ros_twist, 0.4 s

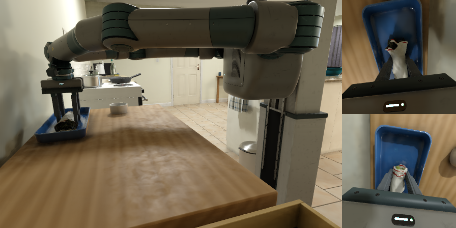R 775 -130 20, -1 0 -100, -98 -21 1, 44. L 755 -38 19, 0 1 -100, 98 22 0, 46. Base. Camera 440 742 235, -10 -96 -24, -99 11 -2

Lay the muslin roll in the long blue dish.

right_twist: {linear: {x: 0.000, y: 0.000, z: -0.004}, angular: {x: 0.00, y: 0.00, z: 0.00}}
right_gripper: {position: 0.043}
left_twist: {linear: {x: 0.001, y: -0.002, z: -0.003}, angular: {x: 0.00, y: 0.00, z: 0.00}}
left_gripper: {position: 0.045}
cmd_vel: {linear: {x: 0.000, y: 0.000}, angular: {z: 0.000}}
